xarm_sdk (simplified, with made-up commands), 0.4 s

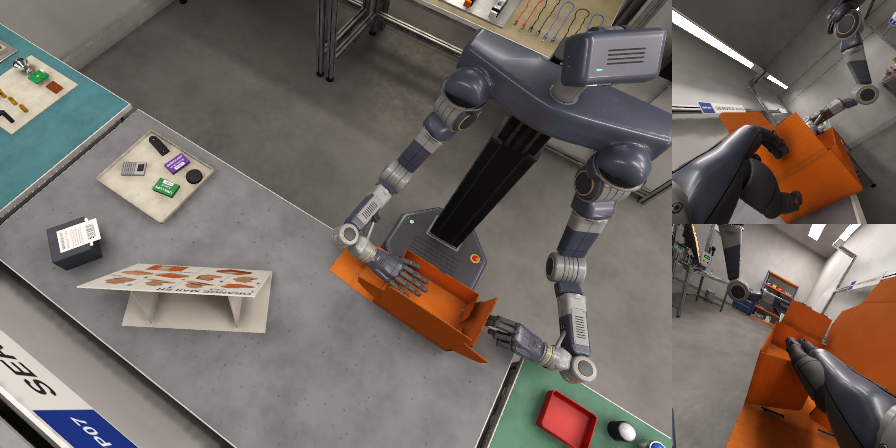R 457 -102 18, -19 47 -86, 12 88 45, 29, tips 52 105 74, 26 144 96, 4 154 102, -17 145 97, -40 122 85. L 484 183 101, 9 -79 -61, -7 60 -79, 54, tips 15 -12 124, 23 -81 125, 6 -81 125, -10 -40 66, -21 -39 60. Base. Camera 925 -118 1183, -39 -19 -90, -55 84 5
right.set_servo_cartesian([456.8, -101.9, 18.5, 152.5, -12.8, 178.9])
right.set_gripper_position(255)
right.move_thumb(51.8, 104.8, 73.9)
right.move_index(26.4, 143.6, 96.4)
right.move_middle(4.4, 153.5, 101.6)
right.move_ring(-17.2, 144.6, 97.4)
right.move_little(-40.2, 122.5, 84.9)
left.set_servo_cartesian([483.6, 182.9, 101.1, -127.4, 0.1, -173.3])
left.set_gripper_position(481)
left.move_thumb(15.1, -11.7, 124.1)
left.move_index(23.2, -80.6, 125.3)
left.move_middle(6.3, -81.5, 125.2)
left.move_ring(-9.6, -40.2, 65.9)
left.move_little(-21.1, -38.8, 59.7)
base.move(0.0, 0.0, 0.0)

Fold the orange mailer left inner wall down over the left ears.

right.set_servo_cartesian([455.5, -101.3, 10.4, 152.4, -13.6, 178.9])
right.set_gripper_position(257)
right.move_thumb(51.9, 104.8, 74.8)
right.move_index(26.8, 143.4, 96.9)
right.move_middle(4.3, 153.2, 101.5)
right.move_ring(-17.2, 144.7, 97.3)
right.move_little(-39.9, 124.1, 83.4)
left.set_servo_cartesian([486.9, 122.8, 88.7, -130.1, 0.3, -178.8])
left.set_gripper_position(486)
left.move_thumb(15.2, -11.7, 124.1)
left.move_index(24.1, -82.6, 125.3)
left.move_middle(6.3, -82.1, 125.7)
left.move_ring(-9.7, -40.2, 66.0)
left.move_little(-20.9, -38.9, 60.0)
